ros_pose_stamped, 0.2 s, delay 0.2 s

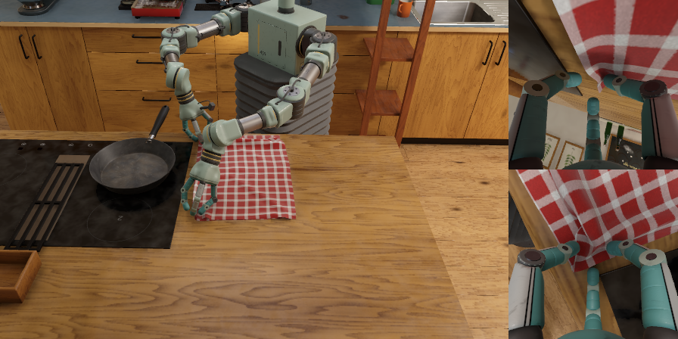R 539 78 26, -12 31 -94, 99 -5 -14, 41, tips 0 -29 147, 25 14 146, -24 14 146. L 798 364 26, 59 17 -79, -79 32 -52, 35, tips 0 24 145, 23 -13 146, -23 -13 147. Camera 1378 1223 980, -55 -57 -62, -72 69 1
right_pose: {position: {x: 0.5385, y: 0.0777, z: 0.0263}, orientation: {x: -0.721, y: -0.672, z: -0.064, w: 0.158}}
right_gripper: {position: 0.0405}
right_thumb: {thumb_x: 0.0000, thumb_y: -0.0286, thumb_z: 0.1470}
right_index: {index_x: 0.0246, index_y: 0.0139, index_z: 0.1465}
right_middle: {middle_x: -0.0242, middle_y: 0.0138, middle_z: 0.1464}
left_pose: {position: {x: 0.7978, y: 0.3638, z: 0.0258}, orientation: {x: -0.569, y: 0.755, z: -0.118, w: 0.303}}
left_gripper: {position: 0.0346}
left_thumb: {thumb_x: 0.0000, thumb_y: 0.0238, thumb_z: 0.1450}
left_index: {index_x: 0.0226, index_y: -0.0126, index_z: 0.1463}
left_middle: {middle_x: -0.0227, middle_y: -0.0130, middle_z: 0.1469}

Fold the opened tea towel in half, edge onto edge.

right_pose: {position: {x: 0.5409, y: 0.0775, z: 0.0631}, orientation: {x: -0.730, y: -0.662, z: -0.063, w: 0.157}}
right_gripper: {position: 0.0403}
right_thumb: {thumb_x: 0.0000, thumb_y: -0.0284, thumb_z: 0.1469}
right_index: {index_x: 0.0250, index_y: 0.0145, index_z: 0.1466}
right_middle: {middle_x: -0.0243, middle_y: 0.0139, middle_z: 0.1464}
left_pose: {position: {x: 0.7893, y: 0.3636, z: 0.0528}, orientation: {x: -0.570, y: 0.755, z: -0.118, w: 0.301}}
left_gripper: {position: 0.0408}
left_thumb: {thumb_x: 0.0000, thumb_y: 0.0335, thumb_z: 0.1485}
left_index: {index_x: 0.0227, index_y: -0.0128, index_z: 0.1462}
left_middle: {middle_x: -0.0226, middle_y: -0.0129, middle_z: 0.1469}
